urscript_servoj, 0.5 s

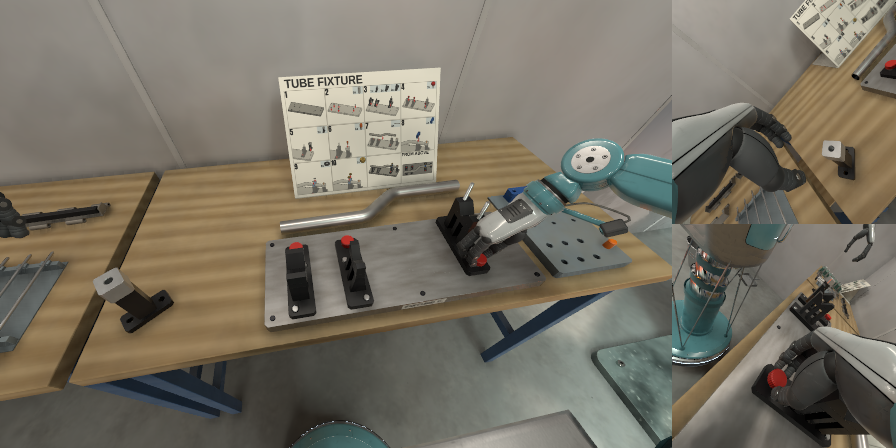R joints 72 80 -75 103 120 -69 -77, 393 -351 911, -1 0 -100, 0 100 0, 21, tips 9 30 124, 23 67 125, 4 66 126. L joints 143 93 -108 131 88 -79 30, 396 360 1098, 0 0 -100, -98 17 0, 47, tips 15 -16 125, 24 -77 126, 6 -78 125. Torso joints 285. Base. Camera 154 -13 1338, 66 -11 -75, -17 -99 0
servoj([1.2577, 1.4009, -1.3056, 1.7930, 2.0898, -1.2100, -1.3472]) # right
rq_move(198) # right
set_thumb([0.009, 0.030, 0.124]) # right
set_index([0.023, 0.067, 0.125]) # right
set_middle([0.004, 0.066, 0.126]) # right
servoj([2.4956, 1.6279, -1.8866, 2.2916, 1.5315, -1.3768, 0.5216]) # left
rq_move(131) # left
set_thumb([0.015, -0.016, 0.125]) # left
set_index([0.024, -0.077, 0.126]) # left
set_middle([0.006, -0.078, 0.125]) # left
set_torso([0.285])
set_base([0.000, 0.000, 0.0000])

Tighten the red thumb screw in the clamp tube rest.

servoj([1.3440, 1.1836, -1.3300, 1.6112, 2.0524, -1.6365, -1.8133]) # right
rq_move(162) # right
set_thumb([0.014, 0.023, 0.124]) # right
set_index([0.022, 0.070, 0.125]) # right
set_middle([0.004, 0.070, 0.126]) # right
servoj([2.4981, 1.6289, -1.8838, 2.2924, 1.5341, -1.3802, 0.5215]) # left
rq_move(129) # left
set_thumb([0.015, -0.015, 0.125]) # left
set_torso([0.284])
set_base([0.000, 0.000, -0.0001])
